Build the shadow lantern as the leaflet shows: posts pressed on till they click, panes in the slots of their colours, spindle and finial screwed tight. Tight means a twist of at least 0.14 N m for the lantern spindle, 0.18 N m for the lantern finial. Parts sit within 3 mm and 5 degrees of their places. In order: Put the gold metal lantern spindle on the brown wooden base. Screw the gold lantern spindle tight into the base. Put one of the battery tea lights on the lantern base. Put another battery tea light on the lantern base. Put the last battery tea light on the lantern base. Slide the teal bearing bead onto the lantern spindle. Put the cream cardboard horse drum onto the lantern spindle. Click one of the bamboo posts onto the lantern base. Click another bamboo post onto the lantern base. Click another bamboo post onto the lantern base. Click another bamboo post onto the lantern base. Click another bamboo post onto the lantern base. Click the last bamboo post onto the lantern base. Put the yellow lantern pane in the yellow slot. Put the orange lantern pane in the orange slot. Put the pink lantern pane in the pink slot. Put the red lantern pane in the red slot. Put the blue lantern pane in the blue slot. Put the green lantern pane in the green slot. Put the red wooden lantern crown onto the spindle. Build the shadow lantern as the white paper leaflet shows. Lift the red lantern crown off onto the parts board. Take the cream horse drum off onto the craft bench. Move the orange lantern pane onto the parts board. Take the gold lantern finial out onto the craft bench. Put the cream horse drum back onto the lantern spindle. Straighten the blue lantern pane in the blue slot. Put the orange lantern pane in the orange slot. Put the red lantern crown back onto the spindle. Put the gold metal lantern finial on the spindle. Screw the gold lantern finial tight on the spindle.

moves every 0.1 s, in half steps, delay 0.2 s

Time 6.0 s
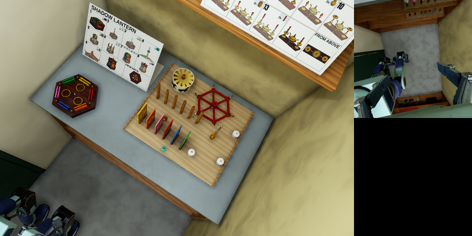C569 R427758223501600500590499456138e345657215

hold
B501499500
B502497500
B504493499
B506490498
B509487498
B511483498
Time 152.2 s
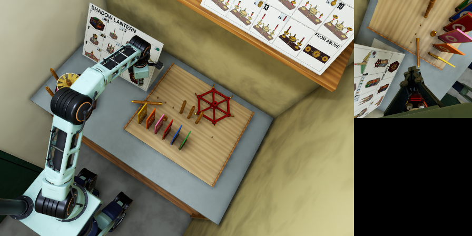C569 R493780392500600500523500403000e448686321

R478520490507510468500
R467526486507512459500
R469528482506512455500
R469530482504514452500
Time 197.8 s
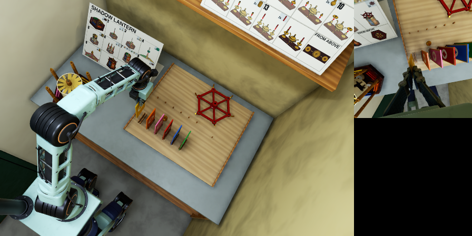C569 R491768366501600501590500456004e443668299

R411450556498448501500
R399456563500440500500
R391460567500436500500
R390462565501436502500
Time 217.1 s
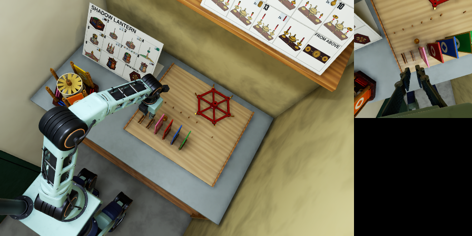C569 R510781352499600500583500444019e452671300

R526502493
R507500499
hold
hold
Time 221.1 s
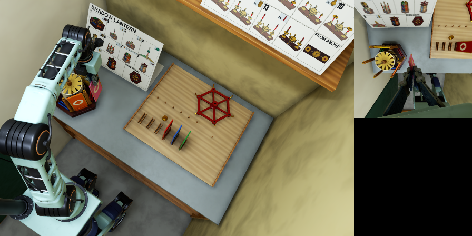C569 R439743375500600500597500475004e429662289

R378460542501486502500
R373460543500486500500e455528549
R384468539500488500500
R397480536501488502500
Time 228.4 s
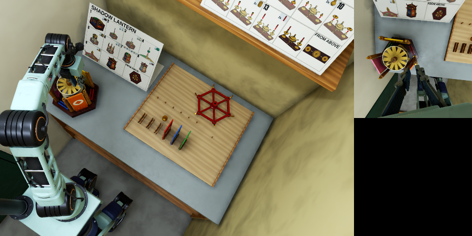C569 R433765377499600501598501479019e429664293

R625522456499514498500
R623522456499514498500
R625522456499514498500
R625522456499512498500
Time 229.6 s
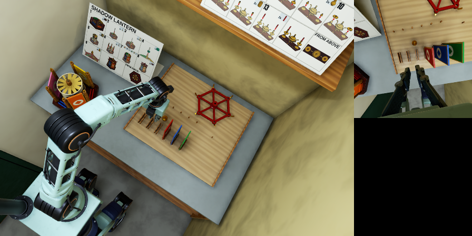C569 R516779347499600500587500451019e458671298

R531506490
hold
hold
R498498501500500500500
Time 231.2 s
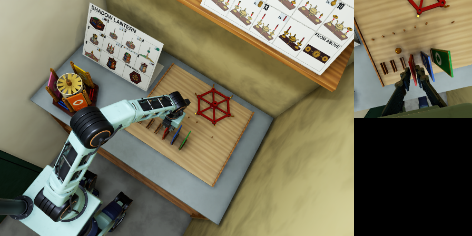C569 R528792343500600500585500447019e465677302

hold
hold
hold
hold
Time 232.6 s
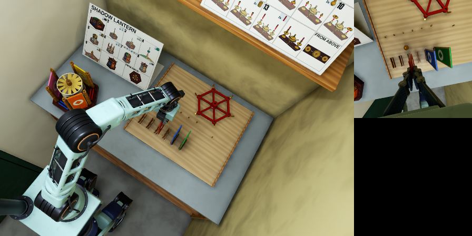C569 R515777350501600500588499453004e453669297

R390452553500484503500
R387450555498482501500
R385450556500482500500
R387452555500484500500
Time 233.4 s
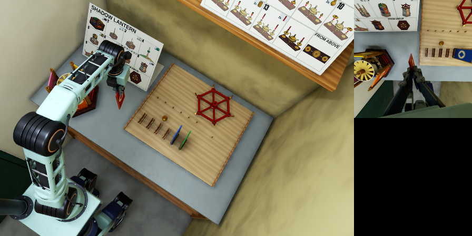C569 R465755373500600500597499477004e436664293

R387452555501482502500
R391456554501484502500e468516533
R401464548500486500500
R434492530500490500500
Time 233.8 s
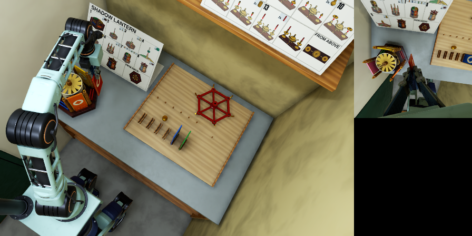C569 R441745385501600500599499490004e430666299

R472518513
R497520503
hold
R500500500
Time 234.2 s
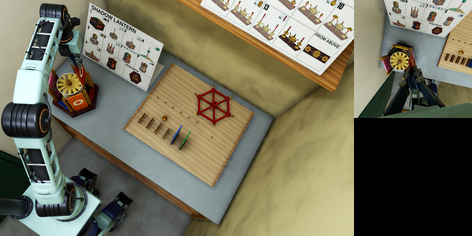C569 R429744390501600500600499495004e427669303

hold
hold
hold
hold
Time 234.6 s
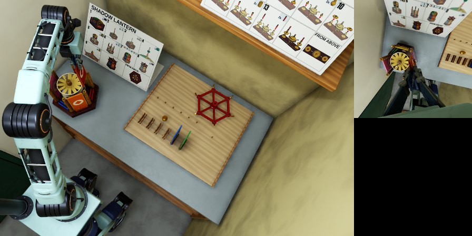C569 R429744390501600500600499495004e427668303

R502524499
R503552500500498503500
R503580500
R500600500
R499612498
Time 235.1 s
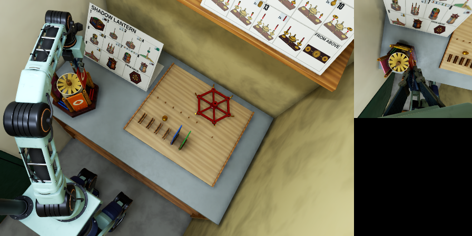C569 R429755390499600500600501496004e427669304

R500610500
R502588499
R500560500
R499530498
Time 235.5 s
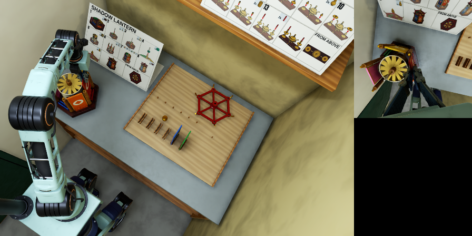C569 R429778390499600499600501496004e427673310

hold
R500498500
hold
hold
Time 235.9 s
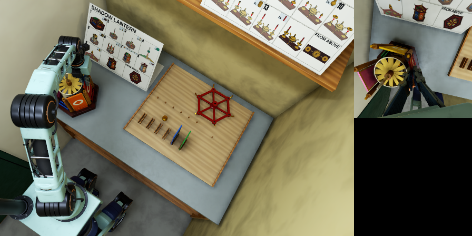C569 R429782390499600500600501496004e427674311

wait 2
R500502500
R501506502502502499500
R501510502
R500510500
R500510500
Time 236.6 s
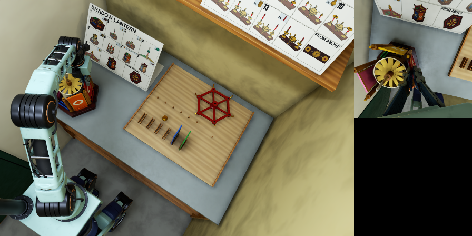C569 R429783390500600501600500495004e427674311

R500510500
R500510500
R500510500
R500510500
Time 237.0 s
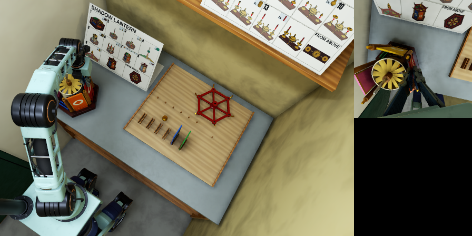C569 R429785390500600501600500495004e427675312

R500510500
R500510500
R500510500
R500508500
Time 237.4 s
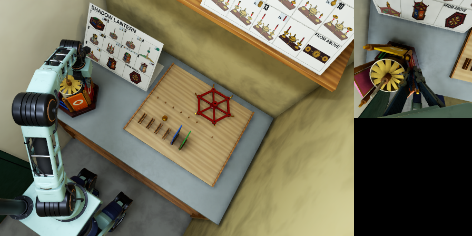C569 R429787390500600501600500495004e427675313

hold
R500504500
hold
hold
R500500500
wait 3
R500500500500500500514
R500500500500500500503
R500500500500500500508
hold
hold
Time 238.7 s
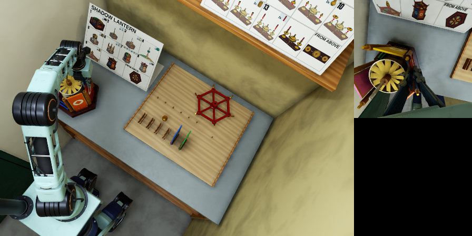C569 R429788390500600501600500495004e427676313

hold
hold
hold
hold
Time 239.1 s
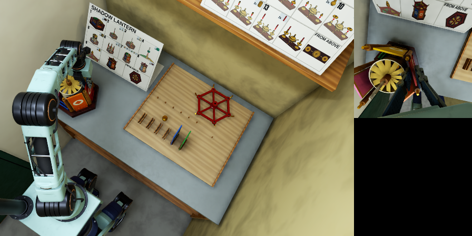C569 R429788390500600501600500495014e427676313

hold
R500468500
R503434500
R513412494500502500500
R528412487499504498505
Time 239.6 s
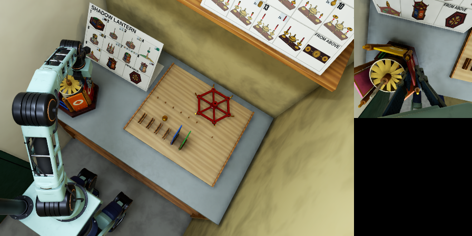C569 R429783391500600501600500495014e427674310

R552434474500506500500
R574464463498510501500
R594492453498514501500
R609510446500514500500
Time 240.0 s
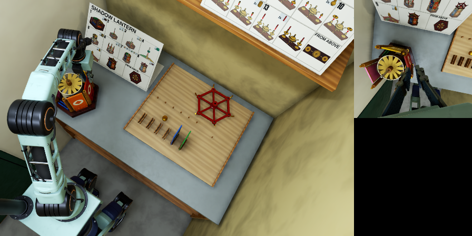C569 R438766386500600501600500492019e431668302

R616520442499514498500
R618520441499516498500
R618522441499516498500
R619520442500516500500
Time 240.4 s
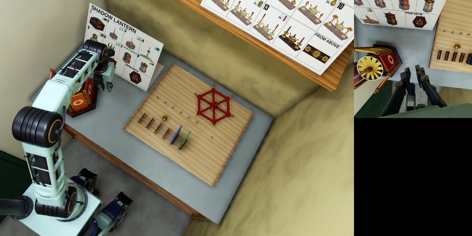C569 R462769374500600500598500480019e438666296

R616520442500516500500
R618520441499516498500
R620520440499516498500
R621522441499516498500
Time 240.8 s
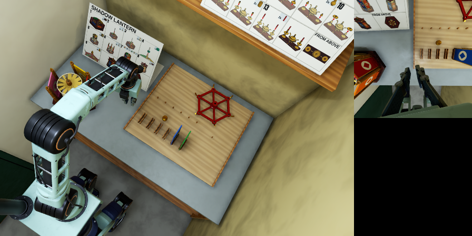C569 R488773361500600500595500469019e446666295

R621522441500516500500
R618520441500516500500
R618520441500516497500e553528513
R608520447500514497500
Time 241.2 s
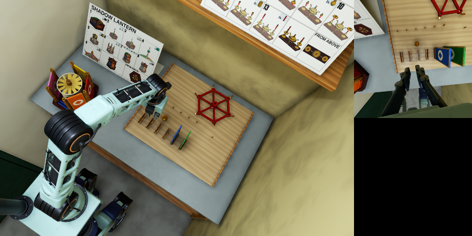C569 R516778348499600500590501457019e458671296

R584516460500512497500
R556510473499508498500
R528504487
hold
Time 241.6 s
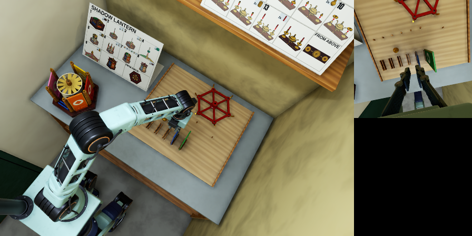C569 R537782338500600500585500448019e468677298

hold
R498498501502500499500
hold
R500500500
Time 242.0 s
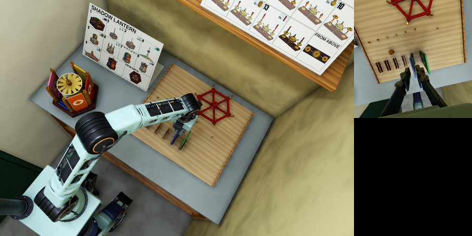C569 R539782337500600499585500448019e469677298

hold
hold
hold
R500520500500502500500
R500540500
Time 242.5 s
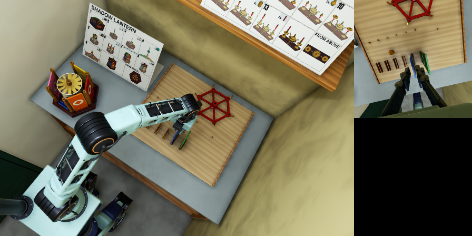C569 R539782337500600500585500448019e469677298

R500548500
R500542500
R499526498
hold
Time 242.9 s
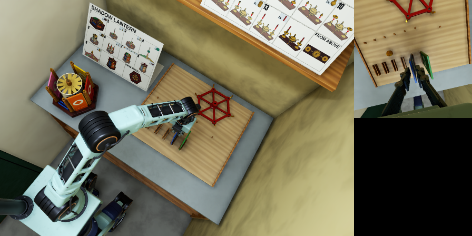C569 R539791337500600500585500447019e471680300

hold
R500498500500500500481
hold
hold
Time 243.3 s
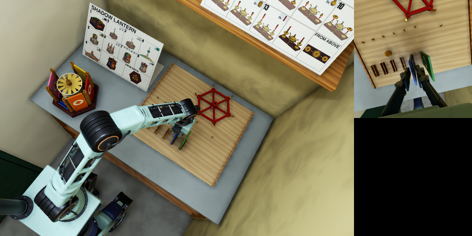C569 R539792337500600500585500447019e471680300

hold
hold
hold
hold
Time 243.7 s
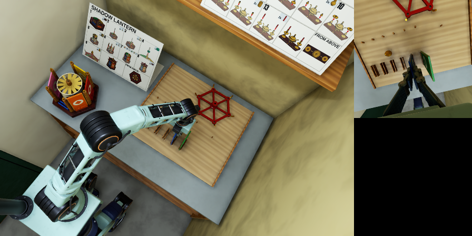C569 R539792337500600500585500447004e471680300

hold
R500466500
R497430503
R477412507500492500500
R451414513498484501500
R417432523498474501500
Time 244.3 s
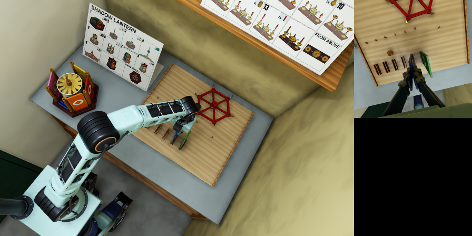C569 R538782337501600500585500448004e467675297

R391450530498466501500
R375460533500462500500
R371464534500458503500
R371466534500458503500
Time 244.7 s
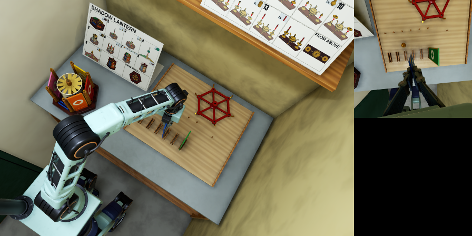C569 R518768342501600500594499467004e452665289

R374468534500460503500
R372466536498460501500
R377466535498460501500
R374466534500460503500
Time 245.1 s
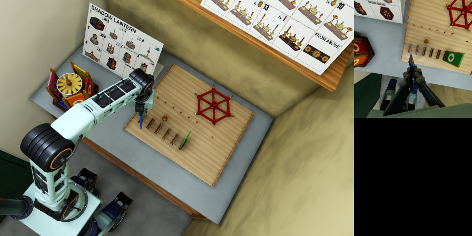C569 R490760350501600500600499498004e441660281

R374466534500460503500
R374466534500460503500
R375466536500460503500
R372466536500460503500
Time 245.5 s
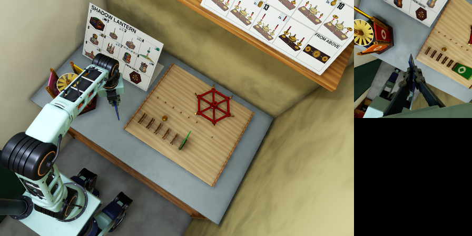C569 R461753357501600500596499529004e434658277

R374468534498460501500
R377468535500460500500
R375468536501460502500
R375468533500460503500
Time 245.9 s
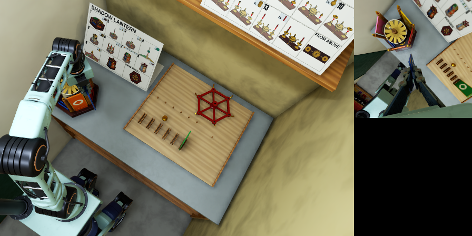C569 R433745365501600499582500557004e430659280

R380470532500462503500
R394484530501466502500
R417504523501474502500
R455526512501486502500
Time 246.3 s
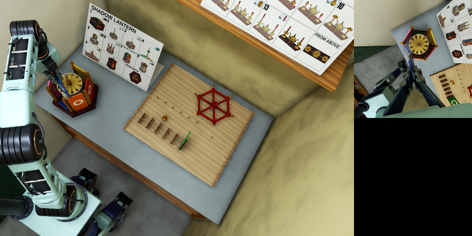C569 R406738372501600499562500579004e426662288

R490538503501496502500
R502526499
hold
R500500500
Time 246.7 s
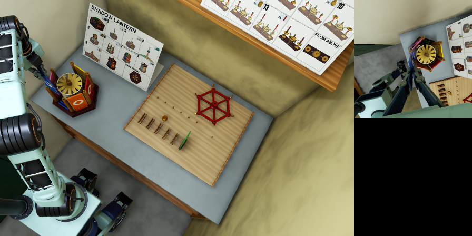C569 R398744374500600500554500584004e425663292

hold
hold
hold
hold
R502524499
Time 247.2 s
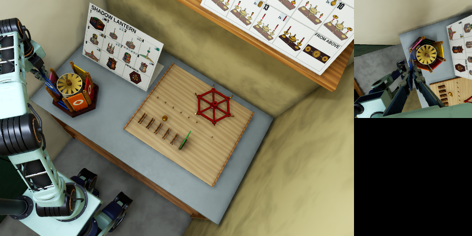C569 R398744374500600500554500584004e425663291

R500550497
R500582497e492506515
R500602500
R500612500
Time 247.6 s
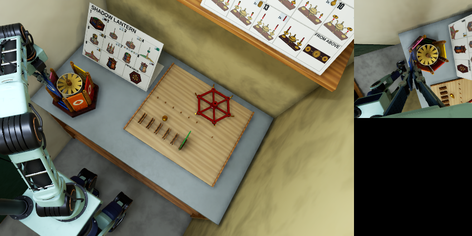C569 R398755374500600500554500584004e424664293

R502606499
R502586499500500500500
R500560500
R500532500
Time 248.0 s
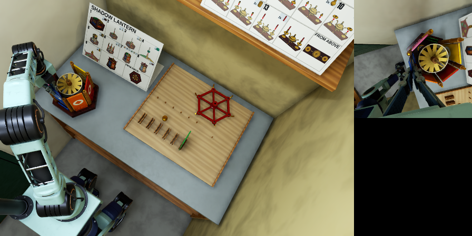C569 R398777374500600499554501584004e424667301

R500508500
hold
hold
hold
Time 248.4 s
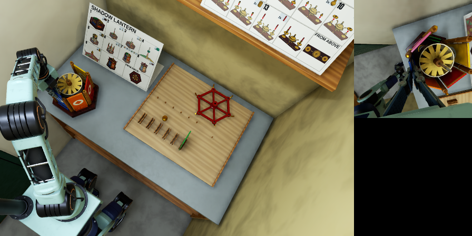C569 R398782374500600500554500584004e423668302

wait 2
R498502501
R496506501500498500500
R496510501
R498510501
R500510500
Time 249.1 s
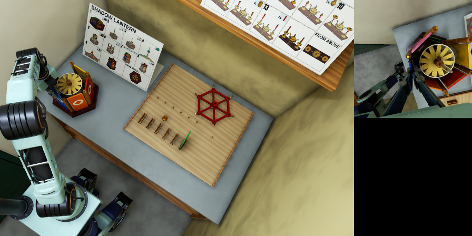C569 R397783374500600499553500585004e423669303

R500510500
R500510500
R500510500
R500510500
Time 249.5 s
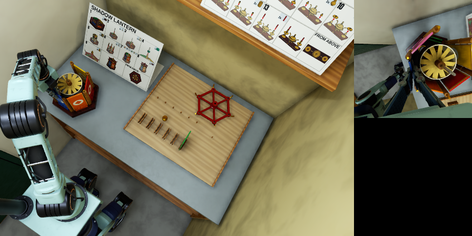C569 R397785374500600500553500585004e423669304

R500510500
R500508500
R500508500
R500508500
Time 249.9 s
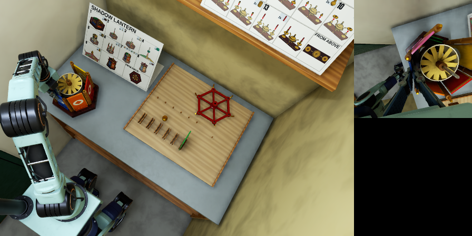C569 R397787374500600500553500585004e423670305

hold
hold
R500500500
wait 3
R500500500500500500514
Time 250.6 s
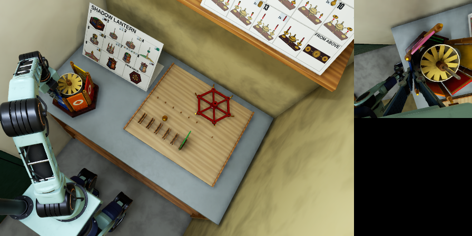C569 R397787374500600500553500585004e423670305

R500500500500500500503
R500500500500500500508
hold
hold
hold
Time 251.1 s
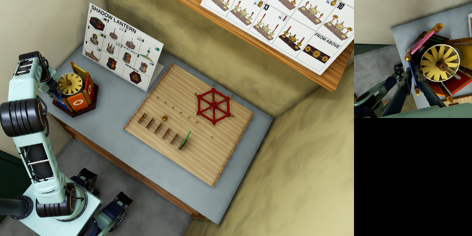C569 R397788374500600500553500585010e423670305

hold
hold
R500468500
R502434499
R519418494500506500500
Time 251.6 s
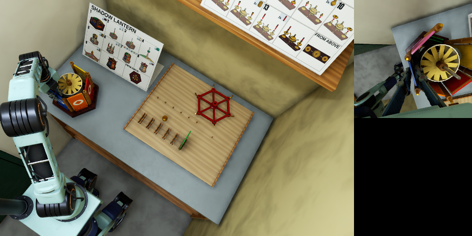C569 R397787374500600499553500585014e423669304

R542424488500514500505
R578452478500524500500
R609480467497532500500
R626500463497536500500
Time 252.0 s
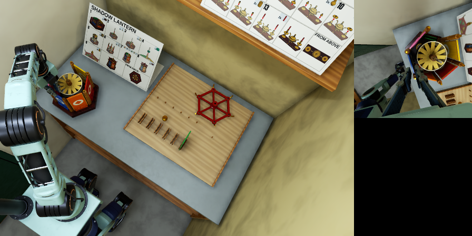C569 R404770372500600501559500580017e426664293

R631508462500538500500
R626508463500538500500
R629508463499538498500
R629510463499538498500
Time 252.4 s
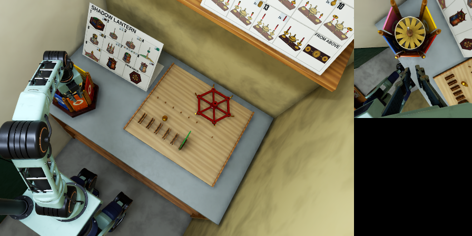C569 R432770364499600500579500561019e432661285

R632510460499540498500
R631508462499538498500
R631508462499538498500
R631508462500538497500
